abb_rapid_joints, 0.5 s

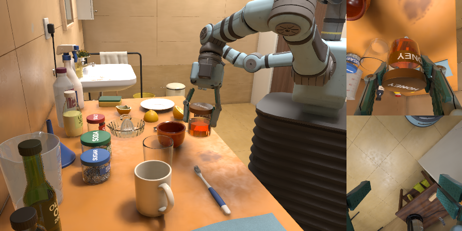R joints 70 0 45 0 -115 0, 553 -212 24, 0 0 -100, 0 100 0, 120. L joints -4 124 124 94 -92 139, 260 482 144, -12 51 -85, -97 -26 -2, 61. Torso joints 288. Camera -33 1104 419, 48 -80 -37, -85 -52 2
T_ROB_R: MoveAbsJ [69.6,0.0,45.3,-0.1,-114.9,0.0], vmax, fine, tool0;
T_ROB_R: g_MoveTo 120.0;
T_ROB_L: MoveAbsJ [-3.8,123.5,123.9,94.4,-91.5,139.0], vmax, fine, tool0;
T_ROB_L: g_MoveTo 61.4;
Set_torso [287.6];

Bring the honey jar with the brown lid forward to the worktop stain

T_ROB_R: MoveAbsJ [69.4,0.0,45.8,-0.1,-115.2,0.0], vmax, fine, tool0;
T_ROB_L: MoveAbsJ [-20.3,128.8,136.3,89.4,-76.9,161.7], vmax, fine, tool0;
T_ROB_L: g_MoveTo 43.0;
